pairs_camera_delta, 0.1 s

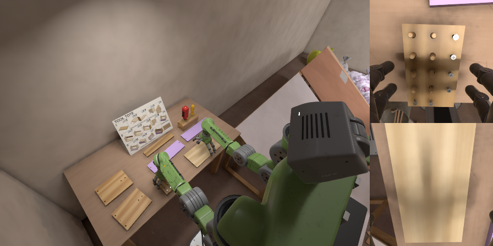R 143 180 1321, -3 68 73, -70 -54 47, 126, tips 18 -90 136, 18 91 136, -18 91 136, -18 -91 136. L -134 372 1136, -3 67 74, 72 -50 49, 106, tips 18 61 146, 18 -60 147, -18 -61 147, -18 61 147. Base. Camera 1158, 3 -68 -74

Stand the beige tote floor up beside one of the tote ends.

R: position x=-3 y=+23 z=+26 rotation rx=+0.1 ry=-0.3 rz=+0.2 thumb thumb_x=+0 thumb_y=-1 thumb_z=+0 index index_x=+0 index_y=-3 index_z=+2 middle middle_x=+0 middle_y=-2 middle_z=+2 ring ring_x=+0 ring_y=+2 ring_z=+2 | L: position x=+0 y=+0 z=+0 grip=+1 thumb thumb_x=+0 thumb_y=+0 thumb_z=+0 index index_x=+0 index_y=+0 index_z=+0 middle middle_x=+0 middle_y=+0 middle_z=+0 ring ring_x=+0 ring_y=+0 ring_z=-1 | base forward=+0 left=+0 turn_left=+0.0
